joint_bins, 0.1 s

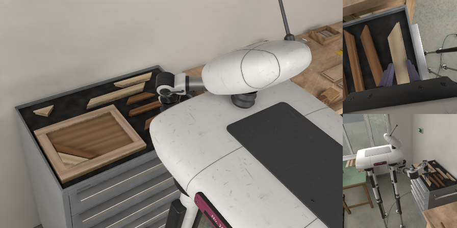R joints 87 109 -84 139 -87 96 142, 541 -161 57, 1 -37 -93, -100 -1 -1, 33. Torso joints 680. Base. Camera -195 521 978, 56 -49 -67, -57 -81 12

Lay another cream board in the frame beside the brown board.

128 128 129 128 128 128 128 0 128 128 128 128
